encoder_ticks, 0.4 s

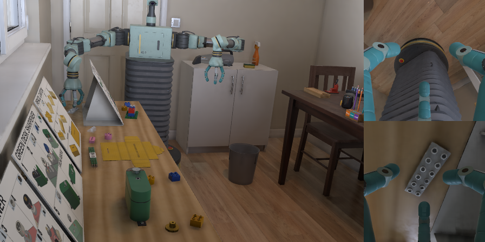R joints 79 44 -85 55 -125 100 82, 597 -430 36, -1 0 -100, 21 98 0, 61, tips 0 -46 146, 31 18 137, -29 17 135. L joints 89 83 -82 129 -125 117 1, 331 394 156, 0 0 -100, 99 -11 0, 76, tips 0 46 147, 39 -23 147, -40 -23 146. Torso joints 253. Base. Camera 2674 -160 598, -95 15 -29, 13 99 7
2947,2551,1076,2668,622,3184,2979,61,0,-46,146,31,18,137,-29,17,135,3064,2988,1110,3520,622,3383,2061,76,0,46,147,39,-23,147,-40,-23,146,253,0,0,2048

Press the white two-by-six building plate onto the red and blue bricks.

2939,2552,1079,2689,619,3179,3001,44,0,-32,138,25,14,131,-24,14,131,3064,2988,1110,3520,622,3383,2061,76,0,46,147,40,-23,147,-39,-22,147,253,0,0,2048
